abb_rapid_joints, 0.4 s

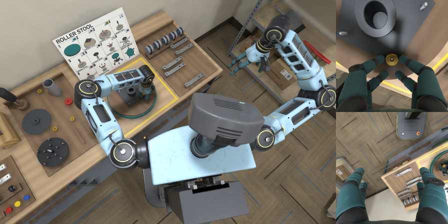R joints 116 71 -82 113 -68 115 138, 376 -304 1192, 0 0 -100, 0 100 0, 112, tips 19 -66 131, 19 66 131, -19 66 131, -19 -66 131. L joints 87 32 -113 94 -95 66 33, 467 125 848, 0 0 -100, 86 -51 0, 28, tips 19 22 131, 19 -23 131, -19 -15 129, -19 15 129. Torso joints 731. Base. Camera -24 165 1861, 33 -14 -93, -16 -98 9
T_ROB_R: MoveAbsJ [115.9,71.0,-82.4,113.3,-67.9,115.3,137.9], vmax, fine, tool0;
T_ROB_R: g_MoveTo 111.7;
T_ROB_R: Set_thumb [18.6,-65.8,131.2];
T_ROB_R: Set_index [18.6,65.7,131.2];
T_ROB_R: Set_middle [-18.6,65.7,131.2];
T_ROB_R: Set_ring [-18.6,-65.7,131.2];
T_ROB_L: MoveAbsJ [87.3,32.0,-113.2,94.0,-94.6,65.5,32.7], vmax, fine, tool0;
T_ROB_L: g_MoveTo 28.5;
T_ROB_L: Set_thumb [19.0,21.9,131.0];
T_ROB_L: Set_index [18.6,-22.8,131.3];
T_ROB_L: Set_middle [-18.6,-15.3,129.1];
T_ROB_L: Set_ring [-18.6,14.7,128.8];
Set_torso [731.2];
Set_base [0.0,0.0,0.0];

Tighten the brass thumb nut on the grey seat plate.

T_ROB_L: MoveAbsJ [86.5,30.1,-112.0,88.9,-93.2,66.2,93.5], vmax, fine, tool0;
T_ROB_L: g_MoveTo 29.3;
T_ROB_L: Set_thumb [19.0,22.7,131.0];
T_ROB_L: Set_index [18.6,-22.9,131.2];
T_ROB_L: Set_middle [-18.6,-22.1,131.1];
T_ROB_L: Set_ring [-18.6,21.7,130.8];
Set_base [0.2,0.1,0.0];
